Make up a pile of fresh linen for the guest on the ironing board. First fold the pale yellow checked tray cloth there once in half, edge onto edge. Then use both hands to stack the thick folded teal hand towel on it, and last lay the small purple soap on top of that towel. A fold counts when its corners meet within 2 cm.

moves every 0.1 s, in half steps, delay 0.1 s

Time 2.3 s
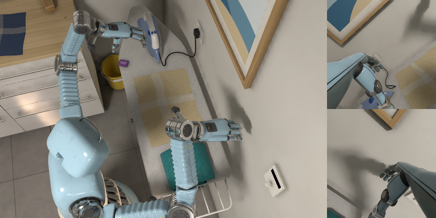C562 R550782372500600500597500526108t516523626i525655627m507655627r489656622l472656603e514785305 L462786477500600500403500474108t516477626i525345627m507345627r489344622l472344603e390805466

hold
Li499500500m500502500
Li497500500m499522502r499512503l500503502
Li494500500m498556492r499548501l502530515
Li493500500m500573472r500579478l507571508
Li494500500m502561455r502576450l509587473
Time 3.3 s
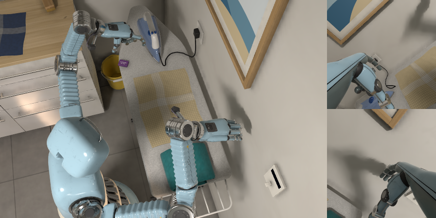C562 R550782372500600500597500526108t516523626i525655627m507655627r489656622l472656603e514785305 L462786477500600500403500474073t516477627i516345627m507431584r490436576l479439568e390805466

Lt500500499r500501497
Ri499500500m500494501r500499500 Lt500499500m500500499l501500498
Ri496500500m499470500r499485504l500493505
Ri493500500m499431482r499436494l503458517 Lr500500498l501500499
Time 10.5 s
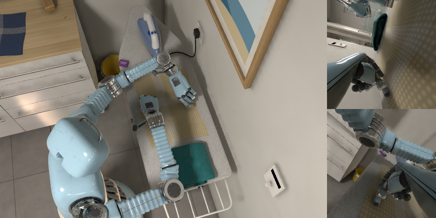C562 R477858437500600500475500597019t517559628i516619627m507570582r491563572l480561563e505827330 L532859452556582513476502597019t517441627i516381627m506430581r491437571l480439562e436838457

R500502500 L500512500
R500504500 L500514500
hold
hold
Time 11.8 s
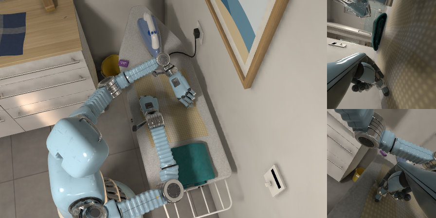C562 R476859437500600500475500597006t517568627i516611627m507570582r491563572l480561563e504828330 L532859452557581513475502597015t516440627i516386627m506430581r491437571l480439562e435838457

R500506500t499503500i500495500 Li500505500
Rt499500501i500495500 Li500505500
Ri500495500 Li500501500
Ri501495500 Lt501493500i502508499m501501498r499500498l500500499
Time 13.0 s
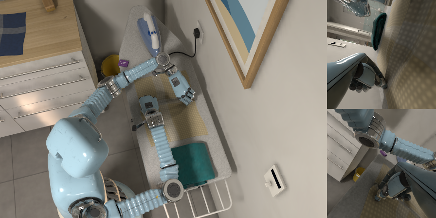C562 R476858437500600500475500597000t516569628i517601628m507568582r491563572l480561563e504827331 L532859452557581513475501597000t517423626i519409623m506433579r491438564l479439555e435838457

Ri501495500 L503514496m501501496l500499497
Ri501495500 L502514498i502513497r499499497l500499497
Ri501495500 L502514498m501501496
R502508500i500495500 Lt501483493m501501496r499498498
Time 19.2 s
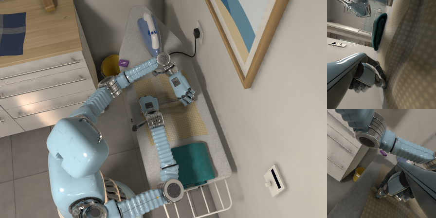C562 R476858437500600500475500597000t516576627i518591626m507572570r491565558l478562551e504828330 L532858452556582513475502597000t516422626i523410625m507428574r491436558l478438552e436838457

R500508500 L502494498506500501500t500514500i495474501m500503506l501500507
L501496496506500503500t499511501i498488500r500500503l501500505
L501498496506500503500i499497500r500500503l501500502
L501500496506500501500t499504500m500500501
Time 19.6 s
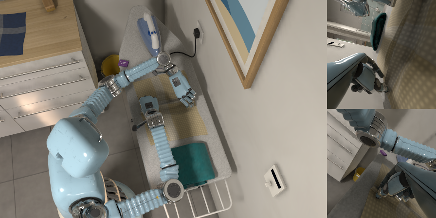C562 R476858437500600500475500597000t516576627i518591626m507572570r491565558l478562551e504828330 L532857452555582516475498597011t517434627i516382627m507431580r491437567l479440561e436837457

Lt500502499r500500503
L500500500t500499498
hold
Li501501500
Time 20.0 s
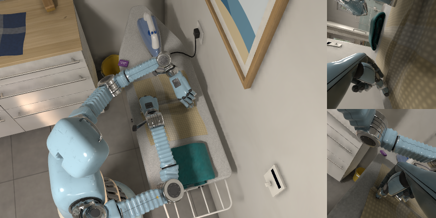C562 R476858437500600500475500597000t516576627i518591626m507572570r491565558l478562551e504828330 L532857451555582518475495597017t517440628i516383627m506430582r491437571l480440563e435836457

hold
hold
hold
hold
L500502500
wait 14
L500506500498500500500
L500514500496500499500
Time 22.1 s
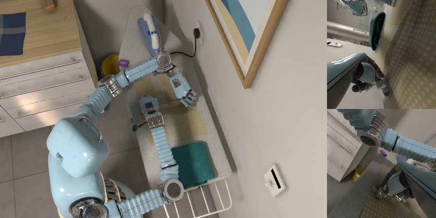C562 R476858437500600500475500597000t516576627i518591626m507572570r491565558l478562551e504828330 L532857451555582518475495597016t517439627i517384627m506430582r491437571l480440563e435836457

L500516502
L500514502
L500516502
Li500499501
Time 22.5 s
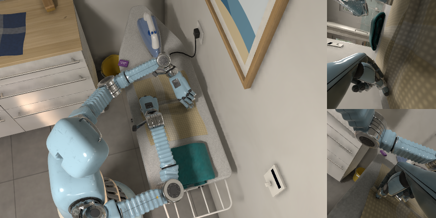C562 R476858437500600500475500597000t516576627i518591626m507572570r491565558l478562551e504828330 L532859451556582516475498597016t517439627i516384627m506430582r491437571l480440563e435838457

hold
Li500499502
hold
Lt499498499
L502514502
Lt499495499i501505501
Lt499495500
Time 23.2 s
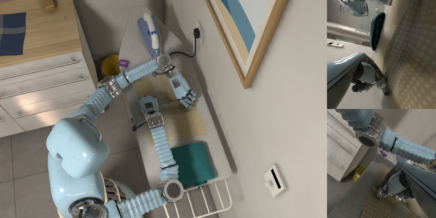C562 R476858437500600500475500597000t516576627i518591626m507572570r491565558l478562551e504828330 L532859451556581516475498597014t517438627i516384627m506430582r491437571l480440563e435838457

L502512502t499495500
Lt499495501i500505500
Li500505500
Lt499493499
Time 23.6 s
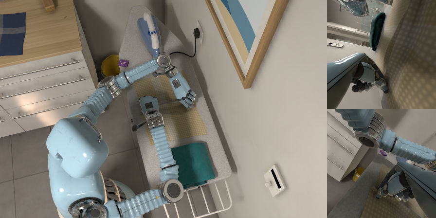C562 R476858437500600500475500597000t516576627i518591626m507572570r491565558l478562551e504828330 L532859450556582516476498597007t517432628i515387627m506430582r491437571l480440563e435838457

Li501500501
hold
L499512504
hold
hold
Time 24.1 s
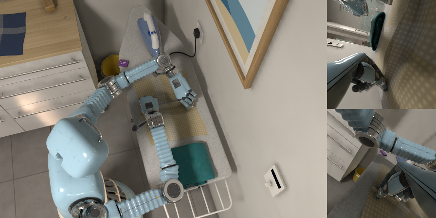C562 R476858437500600500475500597000t516576627i518591626m507572570r491565558l478562551e504828330 L532859451556581516475498597002t517427627i516387627m506430582r491437571l480440563e435838457

Lt499498500i501505500
Lt500494499i502513499m501501496r499500497l501500497
Lt500487497i503520497r499500496
Lt500486496i503521496l501500496
Lt500488493i503516497r500500496l501500496
L500512500t500488494i502510498r500500496
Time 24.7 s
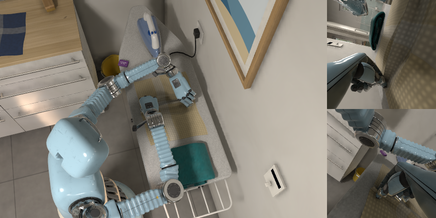C562 R476858437500600500475500597000t516576627i518591626m507572570r491565558l478562551e504828330 L532859451556581517475497597000t518419626i518403624m507431582r490438567l479439559e435838457

Lt500484494i502514498m501501496r500500496l501500497
Lm501501496r500500496l500500497
Ll500500497
L500514500t500483492i502515496m500501496r499500496l500500497
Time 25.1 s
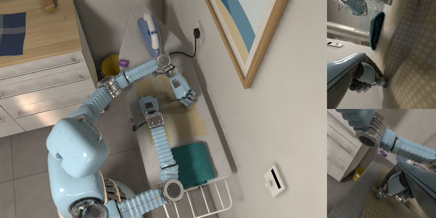C562 R476858437500600500475500597000t516576627i518591626m507572570r491565558l478562551e504828331 L532859451555581517475497597000t518419626i518404625m507431580r491438562l479439555e435838457

Lt500482492m500501496r499499497l500499497
hold
Lm501501496r500498499l500499498
Lr500498499
hold
Lr499498499
hold
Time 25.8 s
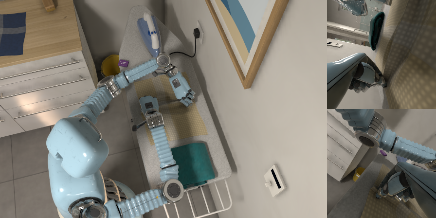C562 R476858437500600500475500597000t516576627i518591626m507572570r491565558l478562551e504828330 L532859451555581517475497597000t518419626i518404625m507432581r490436558l478438551e435838457

hold
hold
hold
L502512500
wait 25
L503512496m501501497
L503512494498500500500t500488495i502511497r500501502l501500501
L503512492496500499500t499501500i500498501m500500499r500500502l502501505
L503512492496500501500t499510501i498485502m500499500r501503509l502501510
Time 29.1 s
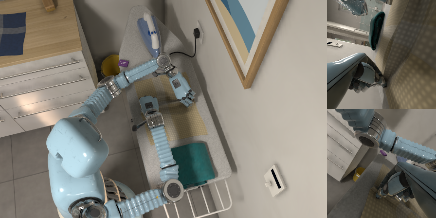C562 R476858437500600500475500597000t516576627i518591626m507572570r491565558l478562551e504828330 L532859451556581517475497597000t518419626i518404625m507432581r490435558l478438551e435838457

L503512492496500501500t499511501i498481502m500498500r500501508l501501506
L503514492496502501500t499512500i498480501
L503514494496502501500t498516500i499487500m501499500r500500503l501500502
L503512494496500499500t500512499i500491500r500500503l501500502
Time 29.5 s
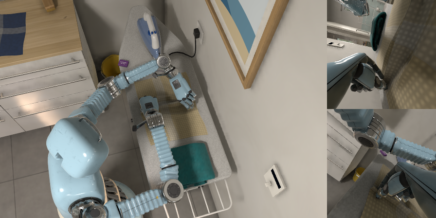C562 R476858437500600500475500597000t516576627i518591626m507572570r491565558l478562551e504828330 L532859449556582515475499597001t517427626i516388627m506431581r491437566l479439559e435839456

L503512494t501502498
L503510496496500501500t502499499i500498501r500500503l501500502
L503510496t502496499i500499501r500500503
Lt501502500i500500501
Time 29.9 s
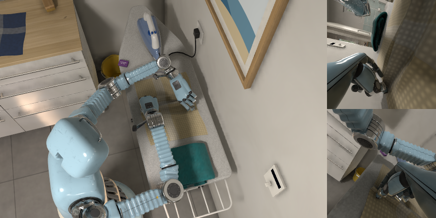C562 R476858437500600500475500597000t516576627i518591626m507572570r491565558l478562551e504828330 L533859448556582513475502597012t516435624i516381626m507431581r491437569l479439562e435840456

Lt502498499
L500510500i501501501
Li501501501
Lt501499500i501502501
hold
Li501503501
hold
Lt500499500i501504501
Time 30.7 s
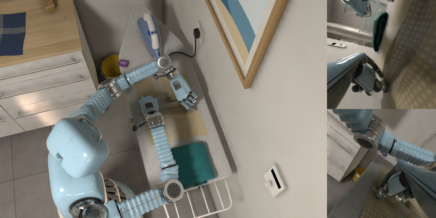C562 R476858437500600500475500597000t516576627i518591626m507572570r491565558l478562551e504828330 L533859447557582512475503597009t518433624i516384627m507431581r491437571l480440563e436840456

Lt500500499
Lt499500500i501504501
Lt499501502
Lt499504504i501504501
Lt499502503
L499512504t500505500
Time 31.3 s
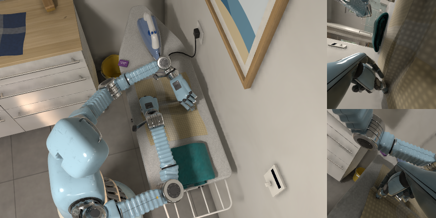C562 R476858437500600500475500597000t516576627i518591626m507572570r491565558l478562551e504828330 L533859447557581512476503597011t515436628i516386628m507431582r491437571l480440563e436840456

Lt501499497i501502500
Lt501497497
Lt500499499i500504499
Lt499499500i500508499m500502498r500500498l501500498
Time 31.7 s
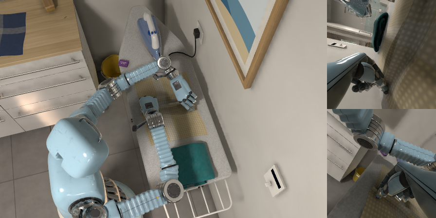C562 R476858437500600500475500597000t516576627i519591626m507572570r491565558l478562551e504828330 L533859447557581512475503597009t517433626i516386628m507430581r491437571l480440563e436840456

Lt499500500i501510499m500501496r500501496l501500496
Lm500501496
Lt500498500m500501496r500500496l501500496
Lt500493499i501511498m500501496r499500497l501500497
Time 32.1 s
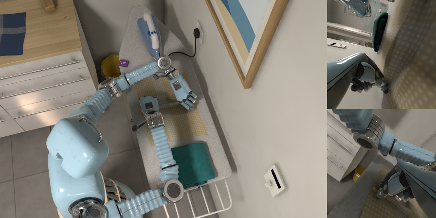C562 R476858437500600500475500597000t516576627i519591626m507572570r491565558l478562551e504828330 L533859447557582512475503597006t517433626i516392627m507430580r491438568l480440559e435840456

Lt500487498i502517496r499500496l500500497
Lt500483497i503520495m501501496r499500496l500500497
Rm500498498 Lt501483497i503517496m501501496r500500496l500500497
Lt500486496i502513498r500500497l501499497
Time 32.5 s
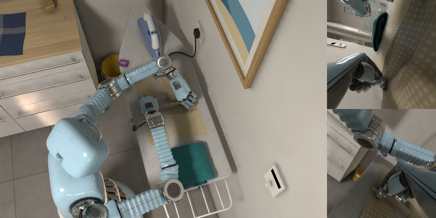C562 R476858437500600500475500597000t516576627i519591626m507572570r491565558l478562551e504828331 L533859448556582513475502597000t517424626i519407623m507431578r491438563l479439555e435840456

L500510498t500488494m501501496r500499497l501499497
L503512496t500485494i502514498m501500496l500499497
Lt500484494m502500496r499499498
Lm502500495r499498498l500499498
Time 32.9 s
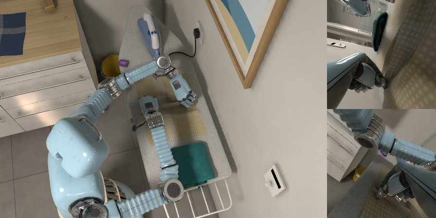C562 R476858437500600500475500597000t516576627i519591626m507572570r491565558l478562551e504828331 L533859448556581513475502597000t518423626i519409624m505438580r491438560l479438552e435839456

hold
Lt500483493
Lr500498499
hold
hold
hold
L502516500
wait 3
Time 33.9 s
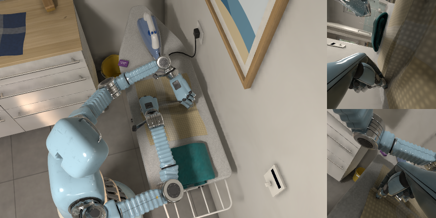C562 R476858437500600500475500597000t516576627i519590626m507572569r491565558l478562551e504828330 L533858448556581513475502597000t518423627i519409624m506437579r490435557l478437551e435839456

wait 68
R502494502 L502502500
R502480502 L502488500
R500462502 L502466502
R498448502 L497446504t500485494i502512498
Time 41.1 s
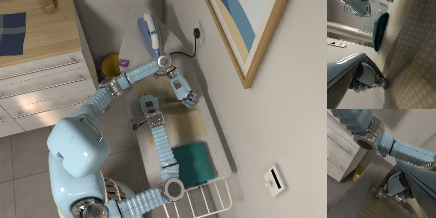C562 R477856438500600500475500597000t516576627i519590626m507572569r491565558l478562551e505827331 L533857448556582513475502597000t518423627i519409624m506437579r490435557l478437551e436839456

R496438512 L495438509t499489495i501507499r499500499
R495432520 L493432519t499493497i500503501l500500499
R490426527 L492426531
R489424533 L489424537m502500495l501500500
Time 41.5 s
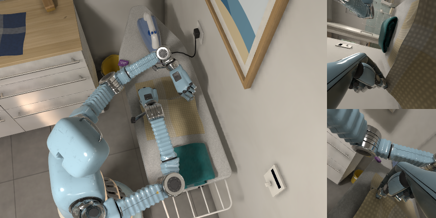C562 R476842441500600500475500597000t516576627i519590626m507572569r491565558l478562551e505819335 L532842451556582512475502597000t519423627i519409625m506439579r490435557l478437550e438832458

R489422537 L489424539r500500501
R489424537 L489424539
R489428535 L489428537
R490436531 L490436531t498491496i501507498
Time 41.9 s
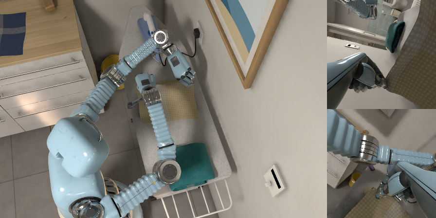C562 R474825449500600499475501597000t516576627i519590626m507572569r491565558l478562551e502807344 L530826460556582512475503597000t519422626i519408626m506439579r490436557l478437551e441821461

R491446525 L492446527t498490496i501509498
R493456521 L495456524t498491496i501507498
R496466516 L496466518t498493497i501504499
R496474512 L496474512
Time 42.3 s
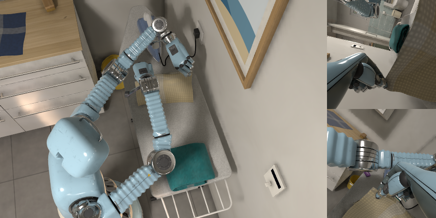C562 R472814455500600499475501597000t516576627i519590626m507572569r491565558l478562551e497797351 L528814466556582512476503597000t519422626i519408626m506439579r490436558l478437551e445811461

R497486506 L497486504
L500496500
R500500498
hold
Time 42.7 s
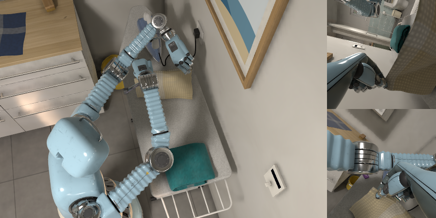C562 R471811456500600500475500597000t516576627i519590626m507572569r491565558l478562551e495795353 L528812467556582512475502597000t519422626i519408625m506439579r490436558l478437551e446807461

hold
hold
hold
hold
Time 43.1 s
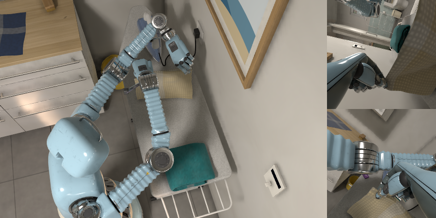C562 R472811456500600500475500597000t516576627i519590626m507572569r491565558l478562551e495795353 L528812467556582512475502597000t519422626i519408625m506439579r490436558l478437551e446807461

hold
hold
hold
hold
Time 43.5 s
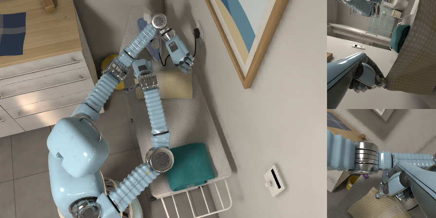C562 R472811456500600500475500597000t516576627i519590626m507572569r491565558l478562551e495795353 L528812467556582512475502597000t519422626i519407625m506439579r490436558l478437551e446807461

hold
hold
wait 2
R504502484502500500500 L504502484502500500500
R509506467 L509506467504500501500
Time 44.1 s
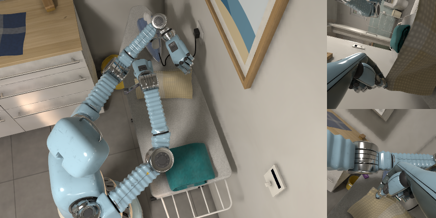C562 R472811456500600500475500597000t516576627i519590626m507572569r491565558l478562551e495795353 L528812467556582512475502597000t519422626i519408625m506439579r490436558l478437551e446807461

R514510454504500501500e536520458 L512512453506500501500
R515516448e539522449 L515516446506500501500
R516524442504498503500e538536445 L516524442508500501500i500506499e492528501
R519532438504498503500 L517532438508500503500t498491497i501508499e492528499
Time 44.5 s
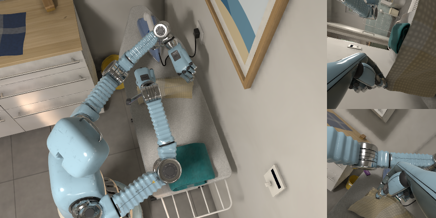C562 R474814446500600503475497597000t516576627i519590626m507572569r491565558l478562551e502799344 L531815457555582517475497597000t519422626i519407625m506439579r490436558l478437551e445813461

R519538436504500503500 L517538438508500503500t498489496i501510498
R516544440504500503500 L516542440510502501500t499488495i502512497
R516546442504500503500 L516546442510502501500t499486494i502513495
R516548444504498503500 L516546444508500503500t499484493i503515494
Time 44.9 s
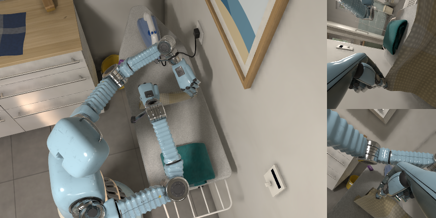C562 R478823432499600507475493597000t516576627i519590626m507572569r491565558l478562551e509810330 L534824444553581523475489596000t519422626i518408626m506439579r490435558l478437551e444819460

R515550446504498503500 L514548443510500503500
R515552446504500503500 L513550445510500501500i503515495
R513552447504500503500 L513552447508502501500
R515554450504500501500 L515552450508502503500
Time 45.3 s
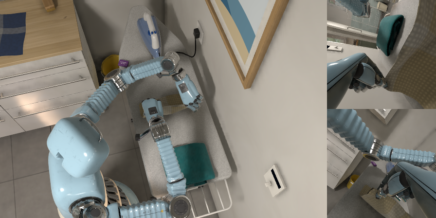C562 R481834420497599511475488596000t516576627i519590626m507572569r491565558l478562551e511822316 L537835432552581529475481595000t519421626i518408626m506439579r490435558l478437551e445825458

R515554452504500501500 L513556451508500503500
R512556453504500503500 L512556453508500501500t499487494i503513495
R512554459 L510552457506500501500t498487495i502512496
R511550463502498500500 L509548461506500501500t498487494i501513495
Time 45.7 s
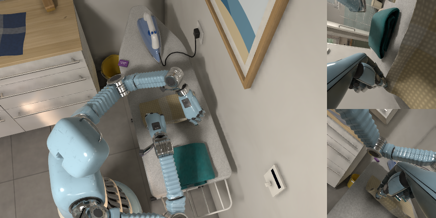C562 R484846410496599515476485596000t516576627i519590626m507572569r491565558l478562551e509833301 L540847422550580534476475594000t520421626i521408626m506439579r490435558l478437551e447831455

R508544469502498500500 L508542469504500501500t498488495i500513496
R505536475 L507536475504502501500t499490496i502510497r500499499
R505526480500500502500 L505526480t498494497i501505499l500500499
R504516486 L502516486502500500500
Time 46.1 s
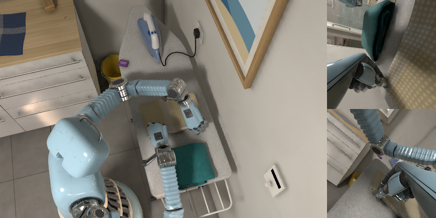C562 R486855404496599516475483595000t516576627i519590626m507572569r491565558l478562551e506840292 L542856415550579537476472593000t519421626i519408626m506439579r490435557l478437551e449835452

R501508492500500500500 L501508492l501500500
L500502498
Lr500500501
hold
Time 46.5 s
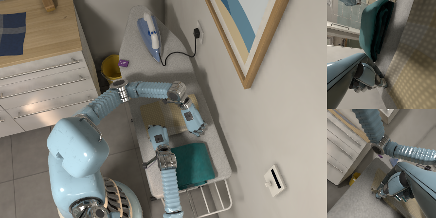C562 R486857403495599516475483595000t516576627i519590626m507572569r491565558l478562551e505841289 L542858414550578537476471593000t519421626i519407626m506440579r490435557l478437550e449836451

R500500500
hold
hold
hold
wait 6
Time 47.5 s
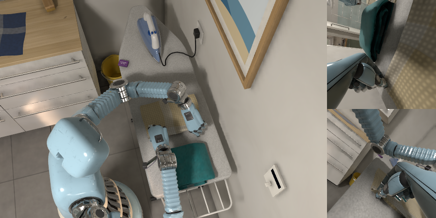C562 R486857403495599516475483595000t516576627i519590626m507572569r491565558l478562551e505841289 L542858414550578537476471593000t519421626i519407626m506440579r490435557l478437551e449836451

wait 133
L498498500m501499495
R500498500t501515494i502488495m500498500r499500501l501500501 L498496500t497496499i500502500m501498497r500501502l501501501
Rt501505498i500502499m500498504r500497505l501500504 L500494500t497502501i499494501m501495500l501502504
R500496500t500496501i498514501m500496508r500497509l501499506 L500494500t497506502i498487502m501495501r500503509l502503508
Rt500494501i498517501m500498507r500499507l501498509 Lt497508502i498486501r500501508l501501507
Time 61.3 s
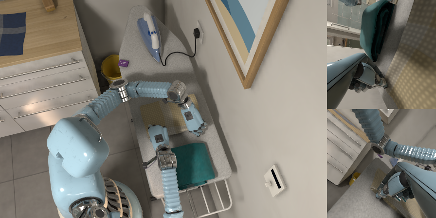C562 R486857403495599516475483595000t516576627i518593626m507571571r490563561l478562554e505841289 L542857414550578537476471593000t519422627i518404627m506437579r491436559l479439553e449836451

Rt499493502i498517501r500500505l501499507 Lm501497500
Ri499507501m500500503r500500503l501500505 Lr500500503l501500502
Ri500501500m500501503r500500503 Lm501497500r500500503l501500502
Rt500501500r500500503 Ll501500502
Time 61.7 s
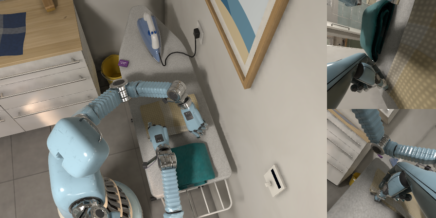C562 R486857403495599516475483595005t516568629i516609628m507570576r491562569l479561562e505841289 L542857414550578537476471593000t519427628i516392627m506436580r491437568l479440560e449836451

R498498498t500493499i500508500 L500496498i500497500m501497500r499500503l501500502
R501492492t500487500i499520500r500501502 L501490494t498512500i500485500r499500503l501499502
R504482486t500475499i499531500 L501482494t498524501i500473500
R502466486t499472500i500535500 L501468494t498533500i500469499m501497500
R501450490t499469498i501523500 L501454496t499535499i500468499m500497501
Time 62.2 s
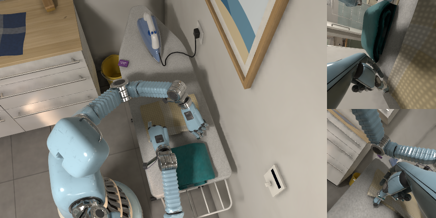C562 R487855401495599516475483595028t517555629i515628628m506571577r491563571l479561563e505840288 L542855413550578537476471593015t517437629i516377628m507434581r490437571l479440563e450835451

R503434492t500480498i501515499m500498503 L498440500t500527497m500498501
R506428489500502502500t500485497 L496434499498498502500t500517497i500486500
R513432482501508504500t500493498 L495440495494492503500t499510498i500495500
R519446476503512506500 L493452495487486504500i500499500
